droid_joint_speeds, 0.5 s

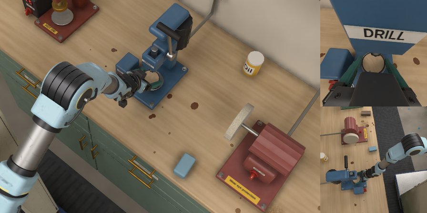R joints -2 50 3 102 13 -20 -11, 874 -89 937, 74 0 -67, -1 -100 -1, 69. Torso joints 747. Camera 192 -556 2298, 40 24 -89, 62 -79 6

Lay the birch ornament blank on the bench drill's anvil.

[0.01, 0.04, 0.00, -0.05, -0.01, 0.02, 0.00, 0.21, 0.000]
